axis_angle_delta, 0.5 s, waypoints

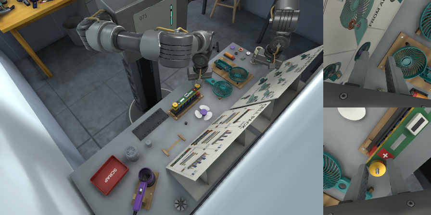R 349 74 94, 0 0 -100, -52 -85 0, 31. L 513 339 142, 0 0 -100, -92 -39 0, 28. Base. Camera 783 -410 924, -45 27 -85, 59 80 -6

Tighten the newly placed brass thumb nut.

right position: 0.0 0.0 0.0; rotation: 0.00 0.00 1.00 66.1
left position: 0.0 0.0 0.0; rotation: -0.51 -0.52 -0.68 0.3
base: 0.0 0.0 0.0
